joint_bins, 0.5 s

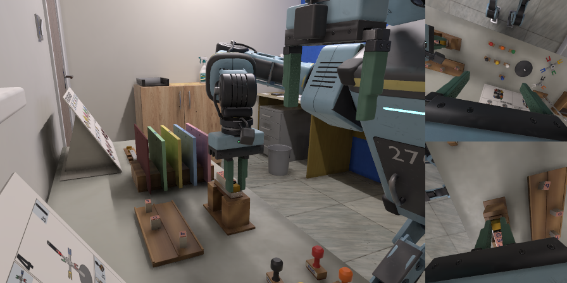R joints -31 122 63 129 98 -78 162, 408 -254 100, 0 0 -100, 100 -8 0, 19. L joints 141 9 -72 91 -71 110 -92, 432 -6 313, 0 0 -100, 0 100 0, 110. Torso joints 310. Base. Camera 735 265 365, -45 -86 -26, -89 46 -1

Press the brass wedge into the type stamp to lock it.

125 129 125 127 124 132 128 0 128 128 128 127 128 128 127 255 128 128 128 128
